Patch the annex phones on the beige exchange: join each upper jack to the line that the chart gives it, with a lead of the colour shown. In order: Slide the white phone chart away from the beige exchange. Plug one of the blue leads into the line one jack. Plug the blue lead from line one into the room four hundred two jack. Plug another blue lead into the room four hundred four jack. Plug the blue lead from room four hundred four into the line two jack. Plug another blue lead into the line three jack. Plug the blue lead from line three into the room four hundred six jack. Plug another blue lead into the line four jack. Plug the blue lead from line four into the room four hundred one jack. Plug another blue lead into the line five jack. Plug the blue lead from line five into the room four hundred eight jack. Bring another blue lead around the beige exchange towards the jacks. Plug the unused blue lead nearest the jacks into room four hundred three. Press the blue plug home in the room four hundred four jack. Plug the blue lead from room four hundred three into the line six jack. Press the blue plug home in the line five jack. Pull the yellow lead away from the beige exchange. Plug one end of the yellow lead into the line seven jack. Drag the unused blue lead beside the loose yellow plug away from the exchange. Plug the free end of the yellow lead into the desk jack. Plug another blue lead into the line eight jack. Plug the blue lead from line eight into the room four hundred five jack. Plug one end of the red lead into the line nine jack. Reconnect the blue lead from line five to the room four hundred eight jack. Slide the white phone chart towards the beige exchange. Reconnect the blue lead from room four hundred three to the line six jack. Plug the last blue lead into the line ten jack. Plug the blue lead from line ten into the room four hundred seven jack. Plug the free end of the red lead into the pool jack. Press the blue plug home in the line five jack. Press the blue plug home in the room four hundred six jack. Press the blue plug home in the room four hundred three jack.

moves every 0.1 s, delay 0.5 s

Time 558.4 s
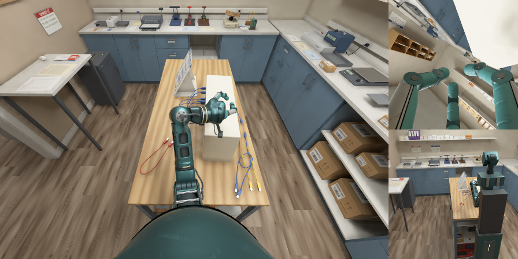C551 R537609374557528577419505558027t500484653i525515652m483510652e496637290 E500550

R516497502513506511500
R516497502513506511500
R517498502513506511500
R516499501512506510500
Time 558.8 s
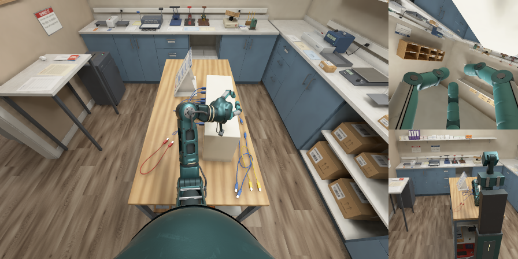C551 R542607375558523578424481562027t500484653i525515652m483510652e498636293 E500550

R510499500507504507500
hold
hold
R500500500
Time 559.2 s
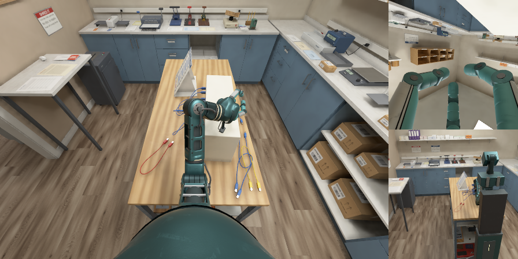C551 R549605376562518577434458562027t500484653i525515652m483510652e502634295 E500550

R501500500501500501500
R507500500505503504500
R514500500509506508500
R518501500512507511500
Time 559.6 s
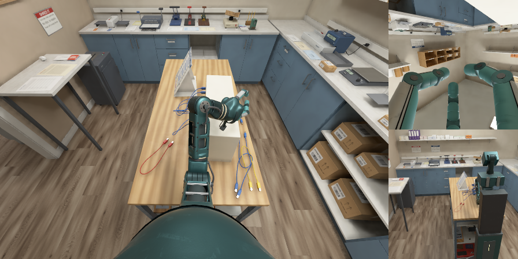C551 R553605376564516575441447561027t500484653i525515652m483510652e504633297 E500550

R519503500512507512500
R519504499512507511500
R518504499511508511500
R518504499511508511500
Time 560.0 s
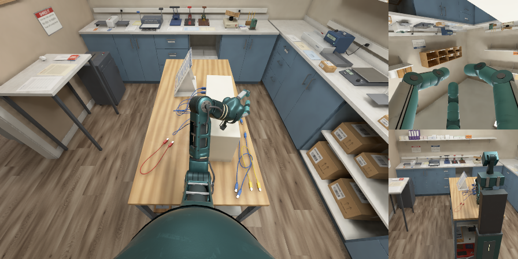C551 R555605376565515574445442560027t500484653i525515652m483510652e505632297 E500550

R518505499511508512500
R518506498510509512500
R519507497510509512500
R518508496510509512500
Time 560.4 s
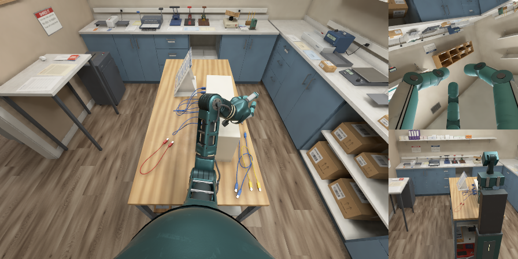C551 R563606376570514570462425554027t500484653i525515652m483510652e509631298 E500550

R518509495510509512500
R517509494509510511500
R516510493508510512500
R516512494508510512500
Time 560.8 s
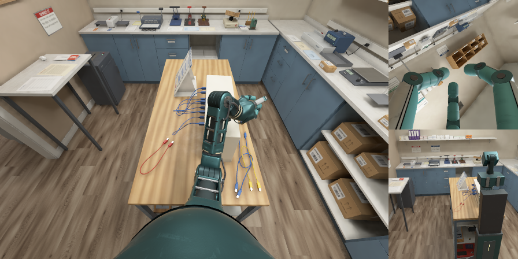C551 R570608376576516563482412545027t500484653i525515652m483510652e513629300 E500550

R516513495508510512500
R516514494508511512500
R514515493507511512500
R513516492506511512500
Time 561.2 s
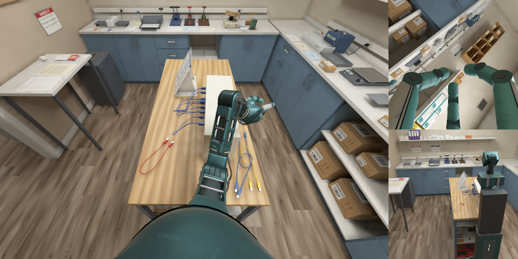C551 R578612373581521554503406533027t500484653i525515652m483510652e518628300 E500550

R511516492506512512500
R510516491506512512500
R509517490505512512500
R509518489504512512500
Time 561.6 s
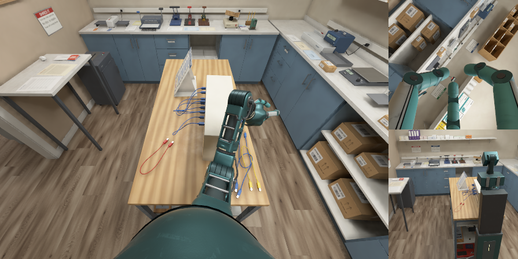C551 R585618371584531544524405520027t500484653i525515652m483510652e522626301 E500550

R507519489504513512500
R506519488504513512500
R504519488503513512500
R503519488503513512500
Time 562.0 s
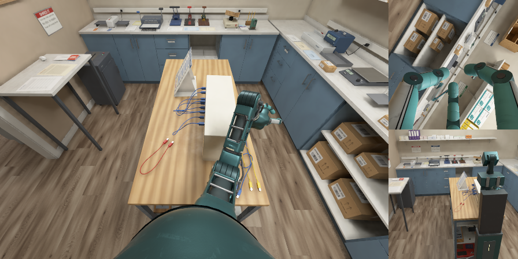C551 R589626367585542533542410507027t500484653i525515652m483510652e527625300 E500550

R501520488502513512500
R500521488501513512500
R499521488501513512500
R497521488501514511500
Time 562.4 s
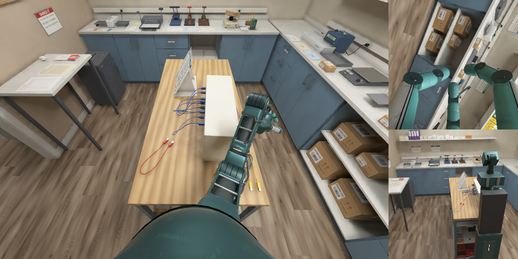C551 R592634362581555520557418493027t500484653i525515652m483510652e530624300 E500550

R496521487500514511500
R495522487499514511500
R494521486499514511500
R491520485498514511500
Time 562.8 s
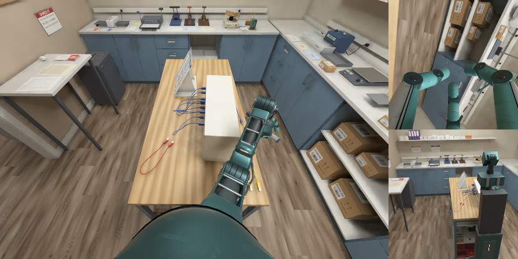C551 R592643356573568506568429479027t500484653i525515652m483510652e534623299 E500550

R489520485497514511500
R488519486497514510500
R488518486497515510500
R487518486496515510500
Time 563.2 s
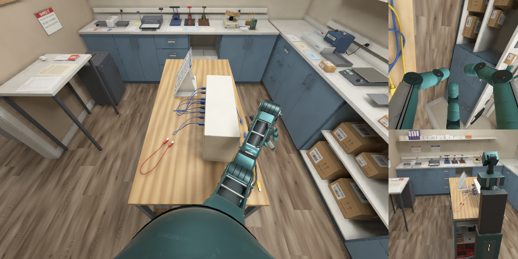C551 R590652351561579492572440465027t500484653i525515652m483510652e536623298 E500550

R486518486495514510500
R484517486495514509500
R483516485494514509500
R482516485494514509500
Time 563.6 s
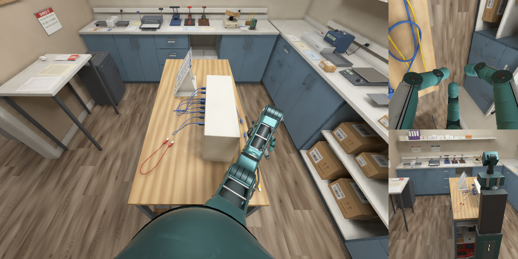C551 R585660344546586478572449452027t500484653i525515652m483510652e537623296 E500550

R482515486493514509500
R481514487493514509500
R481513488492514508500
R480514488492514508500
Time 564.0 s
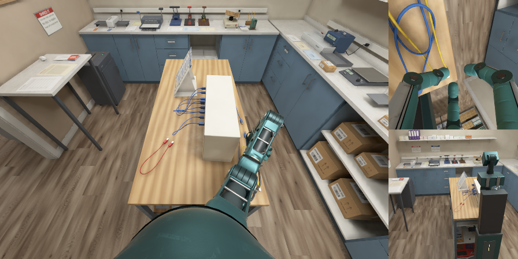C551 R579668338528589463567455441027t500484653i525515652m483510652e538623295 E500550

R479513488492514507500
R478512487491514507500
R478510487491514507500
R478509487490514507500
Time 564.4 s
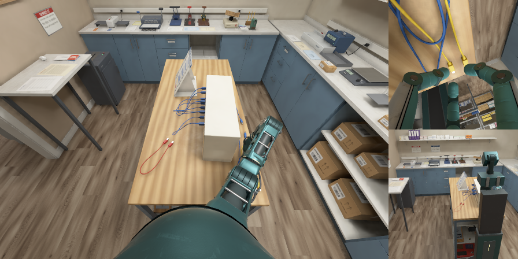C551 R571674331508587451560456433027t500484653i525515652m483510652e539624294 E500550

R480507489491512506500
R487504493494508504500
hold
R499500500
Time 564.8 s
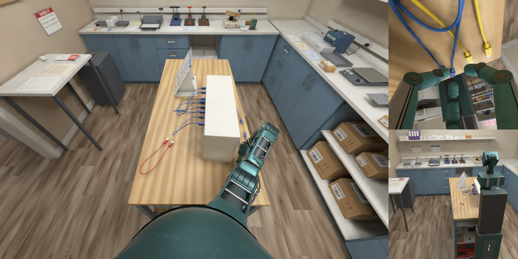C551 R561679326488579440550453428027t500484653i525515652m483510652e539625294 E500550

hold
hold
R497502498499501501500
R495503497497503502500
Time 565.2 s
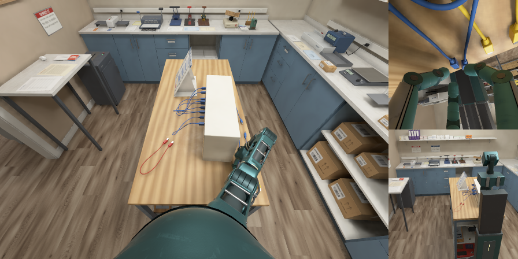C551 R554681322474571435543448426027t500484653i525515652m483510652e539626293 E500550

R496502497
hold
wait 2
Rt500508500
hold
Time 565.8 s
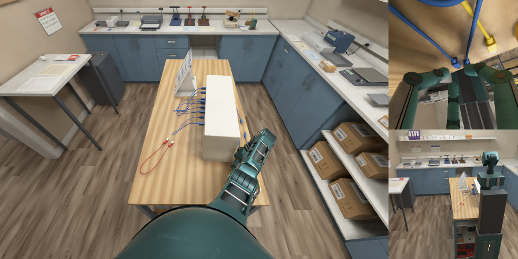C551 R553682321472570434542447426027t500484653i525515652m483510652e539626293 E500550

hold
hold
hold
hold
hold
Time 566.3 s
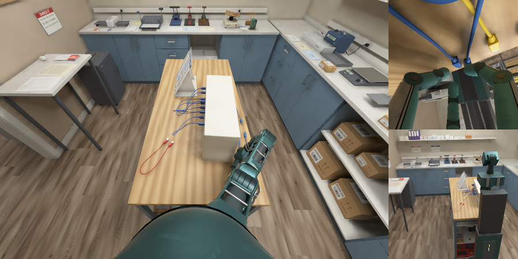C551 R553682321471569434542447426025t500486653i525515652m483510652e539626293 E500550

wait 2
R497502495500498500500
R494504491500495500500
R493506490500495500500
R495508493500496500500
R497509497
R499509499
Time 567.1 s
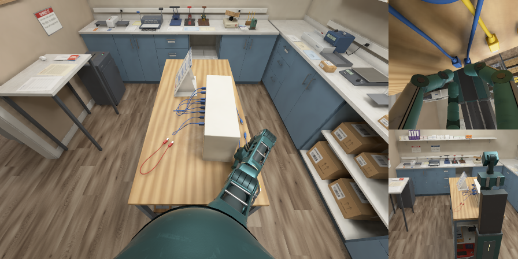C551 R553682321471569434542447426022t500492653i525515652m483510652e539626293 E500550

R500508500
R501506500
R502504500
hold
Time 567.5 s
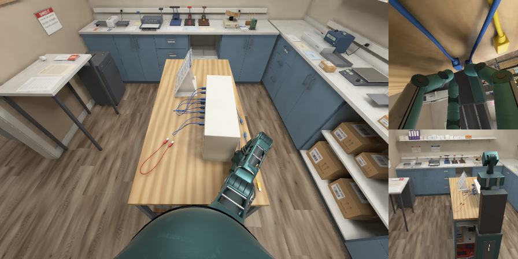C551 R551685317475569432547447429022t500492653i525515652m483510652e536630290 E500550

hold
Ri502501501
Ri503502502
Rt500499500i504502502
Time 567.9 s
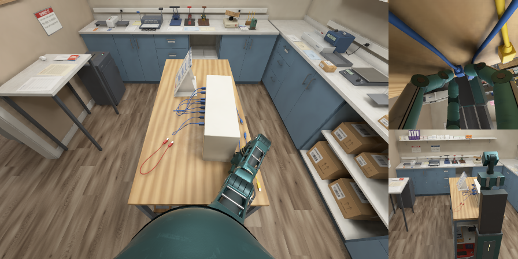C551 R550687317475569432547447429021t500492653i525514652m483510652e536629290 E500550

Ri493496502
Ri491495501
Ri491495501
Rt500501500i489494499
R500501500i487492496
Rt500502500
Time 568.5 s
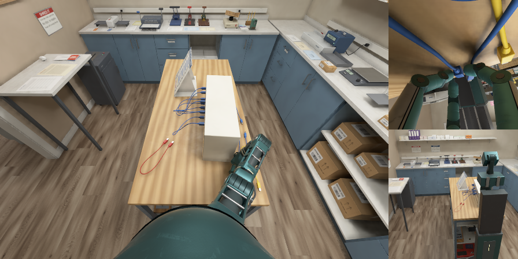C551 R551688317475569432547447429021t500491652i524514652m483510652e536629290 E500550

Rt500503499
Rt500504499
Rt500504498
Rt500505498
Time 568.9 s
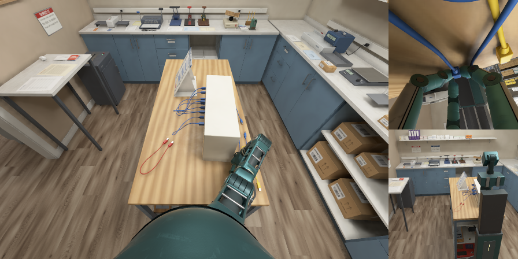C551 R551687317476569432547447429016t500491653i517510655m483510652e536629290 E500550

Rt500505497
Rt500506496
hold
hold
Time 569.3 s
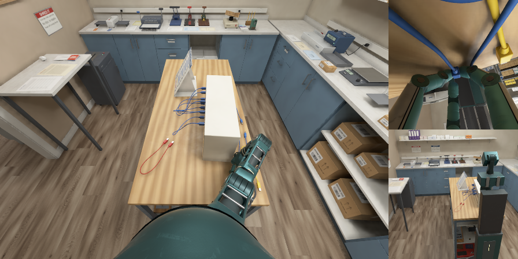C551 R551687317475569432547447429015t500491653i516509655m483510652e536629290 E500550

R499496499e500495500
R499488499e500487500
R500479500e500479500
R500474500e500477500
R500471500e500477500
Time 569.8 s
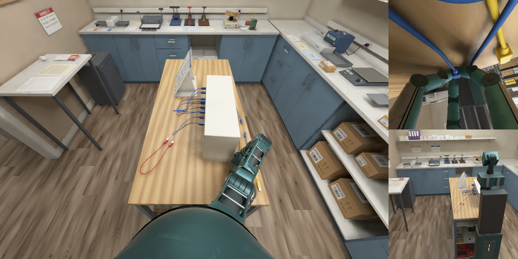C551 R551687317476569432547447429015t500491652i516509655m483510652e536629290 E500550

R500473500e500478500
R500478500e500478500
R500483500e500477501
R500491500e501483501
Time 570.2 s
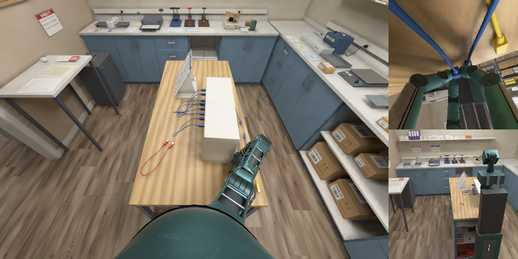C551 R551688317475569432547447429015t500491652i516509655m483510652e536629290 E500550

R500497500
hold
hold
hold
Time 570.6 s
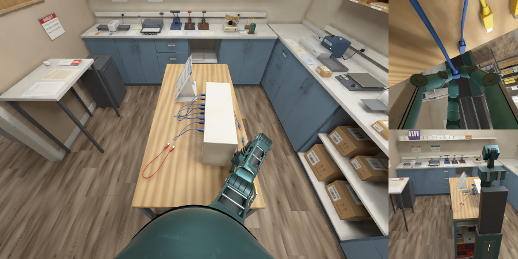C551 R551686317475569432547447429015t500491652i516509655m483510652e536629290 E500550

R499497500499503498500
R499495499498506496500
R499493499497509494500
R499492499497512492500
